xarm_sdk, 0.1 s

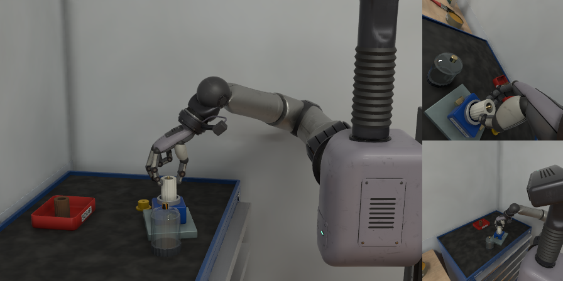R 401 -239 105, 0 0 -100, 99 17 0, 25, tips 13 20 104, 20 57 105, 5 58 105, -9 36 47. Base. Camera 331 1065 532, -1 -97 -25, -100 1 0
arm.set_servo_cartesian([401.3, -238.9, 105.2, -179.9, 0.2, 99.8])
arm.set_gripper_position(260)
arm.move_thumb(12.9, 20.1, 104.4)
arm.move_index(20.2, 57.3, 105.1)
arm.move_middle(4.8, 57.5, 105.0)
arm.move_ring(-8.7, 36.2, 47.1)
base.move(0.0, 0.0, 0.0)

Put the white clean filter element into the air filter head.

arm.set_servo_cartesian([401.3, -239.0, 97.7, -179.9, 0.2, 99.8])
arm.set_gripper_position(103)
arm.move_thumb(13.9, 34.3, 100.3)
arm.move_index(18.8, 49.5, 103.1)
arm.move_middle(4.8, 51.6, 103.1)
arm.move_ring(-9.0, 35.5, 46.9)
